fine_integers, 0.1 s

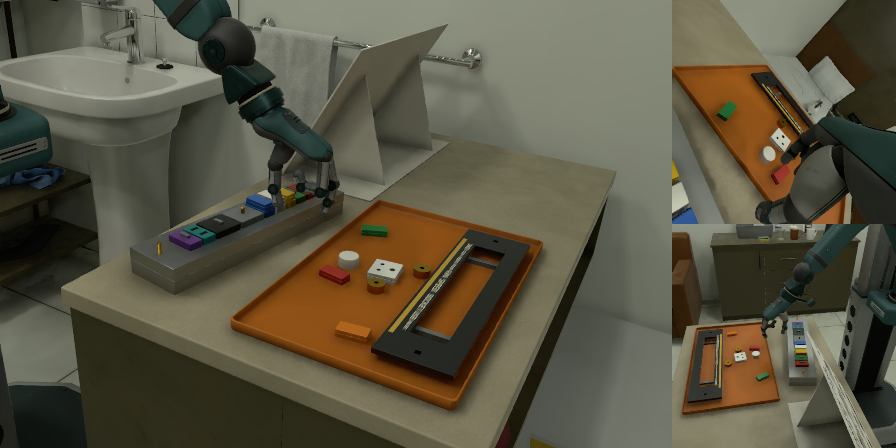R 157 -568 91, -4 0 -100, 20 -98 -1, 35, tips 15 12 124, 15 80 125, 6 43 74. Base. Camera -609 -1000 475, 81 40 -43, 47 -88 6
15741,-56833,9063,-31189,-3186,663,3466,1455,1210,12413,1492,8032,12518,646,4320,7395,0,0,0

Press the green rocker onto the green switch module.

19183,-58218,8806,-31181,-4130,711,3512,1470,1207,12414,1491,8079,12517,648,4321,7407,-24,0,2
